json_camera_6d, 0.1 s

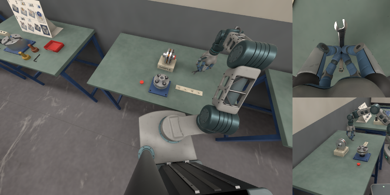R 447 -232 791, 1 41 91, 36 -85 38, 7, tips 0 -13 157, 14 0 157, 0 13 158, -12 0 158. Base. Camera 685, 0 -42 -91
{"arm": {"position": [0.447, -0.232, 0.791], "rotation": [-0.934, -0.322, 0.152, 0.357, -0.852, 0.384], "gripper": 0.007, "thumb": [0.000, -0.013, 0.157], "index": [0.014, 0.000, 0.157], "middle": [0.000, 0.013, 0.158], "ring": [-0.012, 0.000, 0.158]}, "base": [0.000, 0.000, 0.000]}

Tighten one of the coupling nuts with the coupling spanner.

{"arm": {"position": [0.407, -0.221, 0.768], "rotation": [-0.999, -0.042, 0.016, 0.045, -0.906, 0.421], "gripper": 0.000, "thumb": [0.000, 0.017, 0.136], "index": [-0.028, 0.000, 0.121], "middle": [0.000, -0.030, 0.120], "ring": [0.030, 0.000, 0.120]}, "base": [0.000, 0.000, 0.000]}
